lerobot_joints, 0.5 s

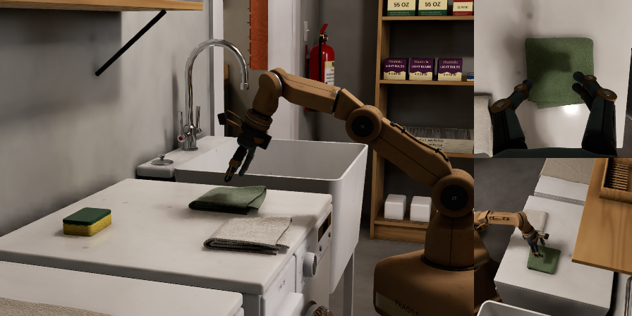R joints 45 47 29 -28 94 61, 400 -339 80, 30 -30 -91, -70 -72 1, 57, tips 0 -37 122, 10 35 123, -10 35 123. Torso joints 282. Camera 1028 967 415, -43 -88 -20, -90 44 -1
{"j1.pos": 45.0, "j2.pos": 46.8, "j3.pos": 29.5, "j4.pos": -28.3, "j5.pos": 94.3, "j6.pos": 60.7, "grip.pos": 54, "thumb_x.pos": 0.0, "thumb_y.pos": -36.6, "thumb_z.pos": 122.4, "index_x.pos": 9.7, "index_y.pos": 35.0, "index_z.pos": 123.1, "middle_x.pos": -9.7, "middle_y.pos": 35.2, "middle_z.pos": 123.0, "t1.pos": 282.0}

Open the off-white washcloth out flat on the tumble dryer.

{"j1.pos": 47.4, "j2.pos": 41.8, "j3.pos": 46.8, "j4.pos": -26.0, "j5.pos": 88.6, "j6.pos": 55.4, "grip.pos": 71, "thumb_x.pos": 0.0, "thumb_y.pos": -45.1, "thumb_z.pos": 122.3, "index_x.pos": 9.7, "index_y.pos": 44.4, "index_z.pos": 123.1, "middle_x.pos": -9.7, "middle_y.pos": 43.9, "middle_z.pos": 123.0, "t1.pos": 282.0}
